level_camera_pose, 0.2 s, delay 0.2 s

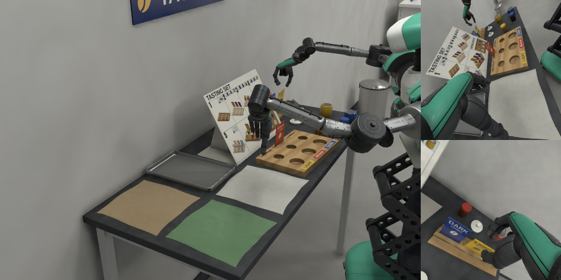R 329 698 2133, -4 100 3, -84 -5 53, 30, tips 15 24 124, 24 69 125, 6 69 125, -10 41 66, -21 39 59. L 160 654 1374, 0 100 0, -16 0 -99, 96, tips 15 12 123, 21 -106 124, 4 -106 125, -13 -107 122, -28 -104 102. Base. Camera 1676, -1 42 91, 100 3 0
R582674783496600503416495553030t500500500i500500500m500500500r500500500l500500500 L540663594500600500484500401096t500500500i500500500m500500500r500500500l500500500 B500500500

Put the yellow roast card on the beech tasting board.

R581683788496600503415495553031i500501500m500500499l500501499 L540664594
